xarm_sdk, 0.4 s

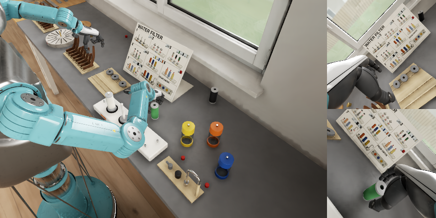R 553 -94 80, -1 0 -100, 96 26 -1, 65, tips 15 7 124, 24 87 125, 6 87 125. L 490 328 234, 0 0 -100, -100 0 0, 50, tips 15 -2 124, 15 -90 125, 6 -44 74. Base. Camera 60 -762 948, 44 53 -73, 77 -64 0
right.set_servo_cartesian([553.4, -94.1, 79.9, -179.6, 0.0, 105.2])
right.set_gripper_position(571)
right.move_thumb(15.2, 7.0, 124.3)
right.move_index(23.9, 86.6, 125.5)
right.move_middle(6.4, 86.5, 125.5)
left.set_servo_cartesian([489.6, 327.6, 233.9, -179.8, 0.0, -89.9])
left.set_gripper_position(439)
left.move_thumb(15.1, -2.4, 124.0)
left.move_index(14.6, -90.3, 125.2)
left.move_middle(6.2, -43.8, 73.8)
base.move(0.0, 0.0, 0.0)

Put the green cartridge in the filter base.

right.set_servo_cartesian([553.8, -93.7, 75.7, -179.7, 0.1, 105.2])
right.set_gripper_position(574)
right.move_thumb(15.4, 7.0, 124.3)
right.move_index(23.9, 87.0, 125.5)
right.move_middle(6.3, 86.0, 125.5)
left.set_gripper_position(442)
left.move_index(14.6, -90.5, 125.2)
left.move_middle(6.2, -43.8, 73.9)
base.move(0.2, 0.1, 0.0)
